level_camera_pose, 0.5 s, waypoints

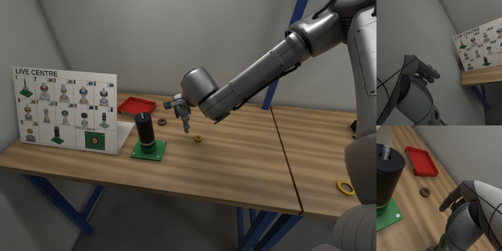R -25 437 511, 0 100 0, -35 0 94, 49, tips 11 6 134, 16 95 135, 7 47 80, -11 43 71. L -630 56 117, 0 100 0, 34 0 -94, 104, tips 9 10 133, 25 -112 135, 7 -113 135, -11 -113 131. Base. Head -20 41. Camera 556, 0 66 75, 100 0 0
R494609378500600500465500594049t500500500i500500500m500500500r500500500 L343514279500600500534500406104t500500500i500500500m500500500r500500500 B500500500 E500500

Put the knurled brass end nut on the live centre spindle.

R511627384500600500466500594049 L343514280500600500534500406104
